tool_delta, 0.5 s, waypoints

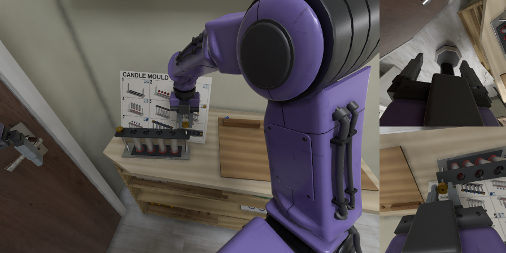R -15 397 438, 1 100 0, -100 1 5, 26. L -412 320 195, 0 100 0, 83 0 56, 94. Base. Head -34 43. Camera 1426, 0 69 73, 100 0 0

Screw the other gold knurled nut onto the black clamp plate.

R500500510500500500474 L500500500 B500500500
